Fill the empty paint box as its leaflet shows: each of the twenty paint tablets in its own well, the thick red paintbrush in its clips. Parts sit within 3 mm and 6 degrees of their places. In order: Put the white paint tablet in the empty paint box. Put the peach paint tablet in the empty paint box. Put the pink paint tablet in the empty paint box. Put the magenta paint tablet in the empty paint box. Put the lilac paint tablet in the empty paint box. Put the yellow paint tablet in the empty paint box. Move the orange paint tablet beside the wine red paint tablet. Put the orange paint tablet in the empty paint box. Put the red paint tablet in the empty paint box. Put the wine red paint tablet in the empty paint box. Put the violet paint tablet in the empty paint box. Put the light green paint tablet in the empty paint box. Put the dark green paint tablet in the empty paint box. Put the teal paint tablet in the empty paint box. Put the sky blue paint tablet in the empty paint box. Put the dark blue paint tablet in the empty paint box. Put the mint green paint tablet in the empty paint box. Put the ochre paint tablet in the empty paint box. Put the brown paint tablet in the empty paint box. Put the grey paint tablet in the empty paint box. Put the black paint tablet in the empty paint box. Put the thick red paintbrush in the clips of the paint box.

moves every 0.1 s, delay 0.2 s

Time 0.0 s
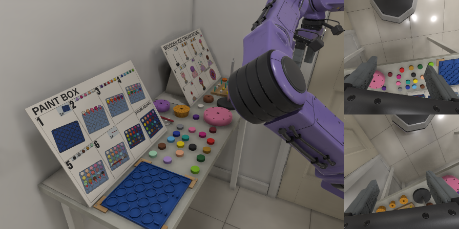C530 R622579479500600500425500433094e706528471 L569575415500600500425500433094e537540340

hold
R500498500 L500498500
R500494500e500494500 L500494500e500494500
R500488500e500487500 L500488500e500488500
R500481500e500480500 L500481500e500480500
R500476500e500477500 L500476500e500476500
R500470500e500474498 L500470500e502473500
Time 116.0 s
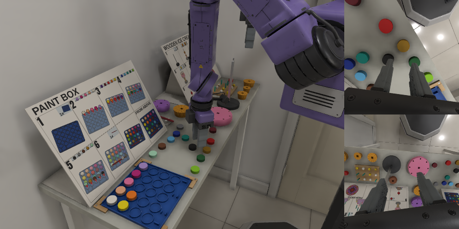C530 R575565495500600500477500403060e653499523 L525627426500600500528500404034e526491408

L523509524
L517512519
L510514512
L504513506
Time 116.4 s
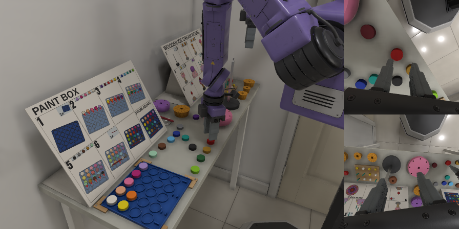C530 R574565495500600500477500403060e653500523 L536629437500600500528500404034e533493417

L501509502
hold
hold
hold
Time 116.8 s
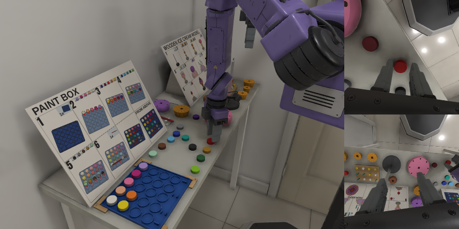C530 R574565495500600500477500403060e653500523 L538634440500600500528500404034e535497422

L499501499
L499503500
L499505500
L500507500
L501507500
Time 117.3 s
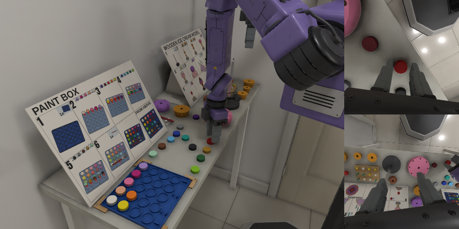C530 R574565494500600500477500403060e653500523 L538634440500600500528500404034e535497423

L501506500
L501504501
hold
hold
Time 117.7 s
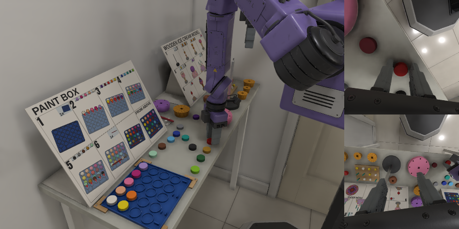C530 R574565495500600500477500403060e653500523 L538637440500600500528500404034e537499425

hold
L500500500500500500495
hold
L500500500500500500495
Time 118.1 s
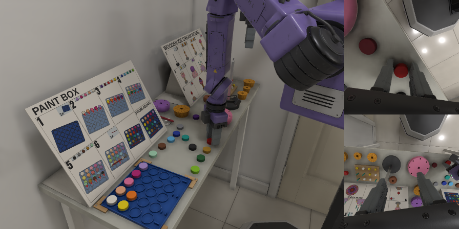C530 R574565495500600500477500403060e653500523 L538637440500600500528500404034e537500426

hold
hold
L500500500500500500495
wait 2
L501494499
L500488498
L497482496
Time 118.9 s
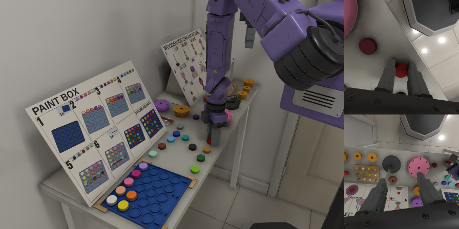C530 R574565495500600500477500403060e653500523 L538637440500600500528500404027e537500426

L493480492e488483478
L485480484
L478483477
L470489471e478489468
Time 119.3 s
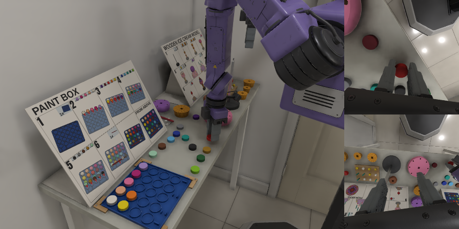C530 R574565495500600500477500403060e653499523 L537631439500600501528501404027e533494418

L465493468
L461495465
L460496463e474498458
L459496461
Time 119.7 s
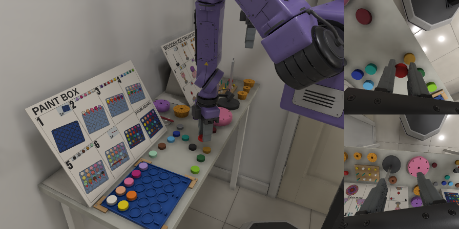C530 R574565495500600500477500403060e653499523 L528627430500600501528501404027e526491409

L458497461
L457498461e479504447
L456499460
L458499459e488507449
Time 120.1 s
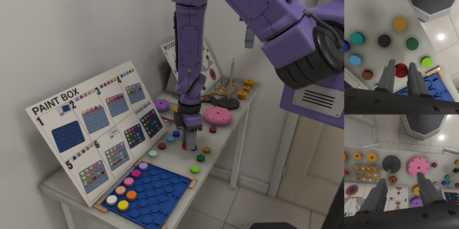C530 R574565495499600500477500403060e653500523 L513626416501600501528501404027e516491391

L460500458
L462501461
L463503464e495512463
L466507467
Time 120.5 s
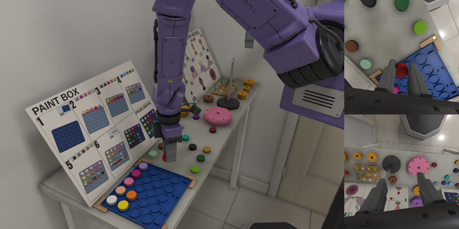C530 R574565494500600500477500403060e653500523 L497625401501600501528501404027e511493370

L470510470
L475513477
L481514483
L488515490
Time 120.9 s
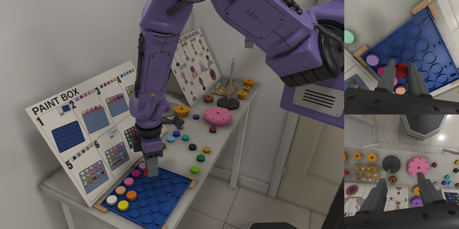C530 R574565494500600500477500403060e653499523 L485628389501600501528501404027e509499357

L494513495
L498509499
hold
hold
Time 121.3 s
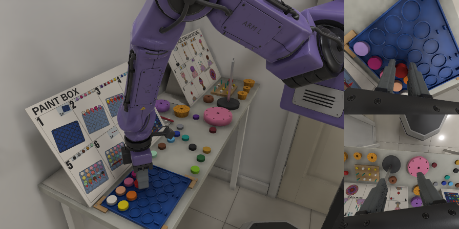C530 R574565494500600500477500403060e653499523 L480633384500600500528500404027e506504354

hold
L501500501
L501501502
L500503502e498501506
L500505501
